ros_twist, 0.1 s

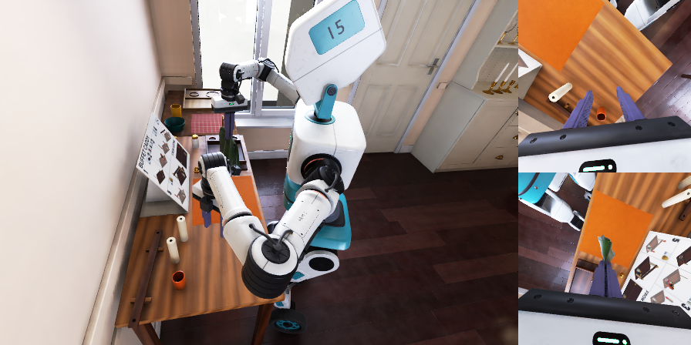R 396 -107 284, 0 1 -100, 85 52 1, 3. L 340 280 178, 0 0 -100, -92 40 0, 55. Base. Camera 183 759 837, 6 -77 -64, -98 -15 9

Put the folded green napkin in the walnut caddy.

right_twist: {linear: {x: 0.038, y: -0.112, z: 0.018}, angular: {x: -0.01, y: -0.02, z: -1.35}}
right_gripper: {position: 0.004}
left_twist: {linear: {x: 0.000, y: 0.000, z: 0.000}, angular: {x: 0.00, y: 0.00, z: 0.00}}
left_gripper: {position: 0.055}
cmd_vel: {linear: {x: 0.000, y: 0.000}, angular: {z: 0.00}}
